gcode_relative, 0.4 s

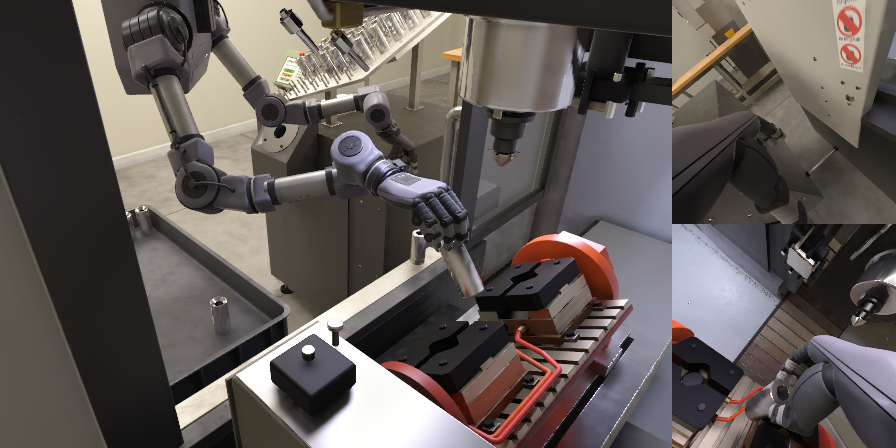R 592 -650 323, 41 -45 -79, 53 -59 61, 32, tips 14 24 124, 23 70 126, 5 71 126, -12 64 122, -32 65 110. L 627 91 114, -8 -12 -99, -83 -54 13, 96, tips 15 12 123, 26 -105 124, 5 -106 125, -16 -106 122, -40 -102 103. Base. Camera 392 -1325 751, 2 86 -50, 100 -3 -1

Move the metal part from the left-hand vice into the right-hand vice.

T1 G91 G1 X-52.7 Y-63.6 Z4.6 A3.1 B2.8 C0.0 S17.4
